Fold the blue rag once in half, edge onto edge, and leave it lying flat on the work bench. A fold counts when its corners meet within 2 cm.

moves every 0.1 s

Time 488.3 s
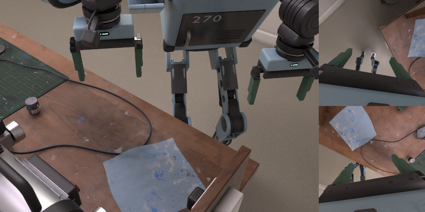C543 R474605387500600501401501487110e420568439 L568624391500600500401500488110e638579423

R500500500500500500485
R498506496500502500500
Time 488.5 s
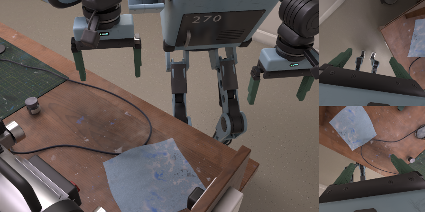C543 R474605387500600501401501487105e420568439 L568624391500600500401500488110e638579423

R494515491500505500462
R491526485500509500500
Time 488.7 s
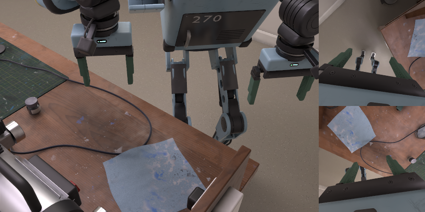C543 R473610385500600501400501493074e420569439 L568624391500600500401500488110e638579423

R489536481500512500460
R489544481500514500471
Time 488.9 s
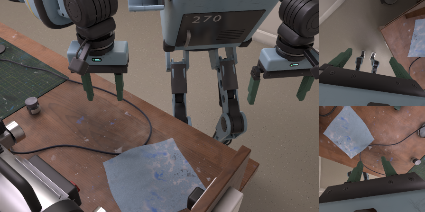C543 R471616381500600501400500500053e420572438 L568624391500600500401500488110e638579423

R490549482499514500479e499512497
R492551485499514500500
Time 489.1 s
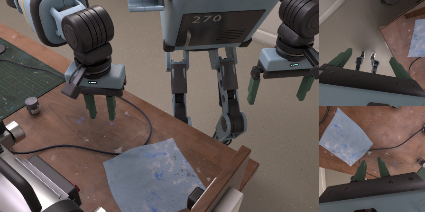C543 R468629377500600501401500513032e420575437 L568624391500600500401500488110e638579423

R493552488499514500500
R495550492499514500500
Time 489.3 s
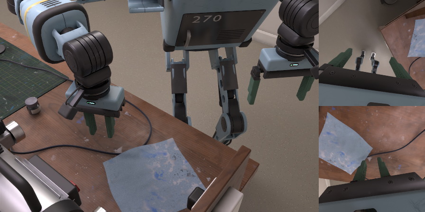C543 R467640374500600501403500523032e420578436 L568625391500600500401500488110e638579423

R497545495499512500500
R499535497499508500500
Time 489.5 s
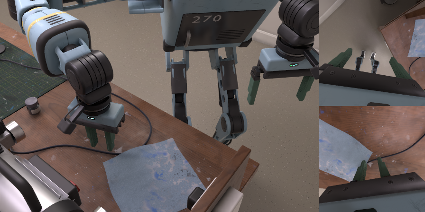C543 R467649374500600501405500531032e421582435 L568625391500600500401500488110e638579423

R500526499500504500500
R500515500
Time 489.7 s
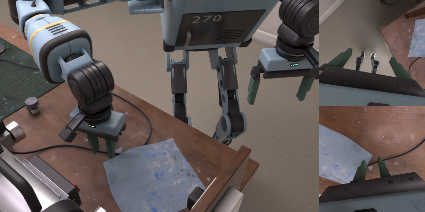C543 R467654374500600501406500534032e421584434 L568625391500600500401500488110e638579423

R500506500
hold
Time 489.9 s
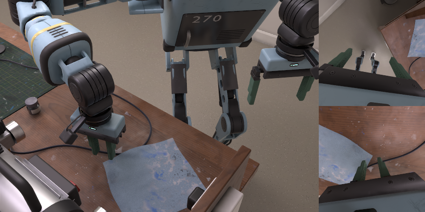C543 R467655374500600500406500533032e421584434 L568624391500600500401500488110e638579423

hold
hold
R500502498
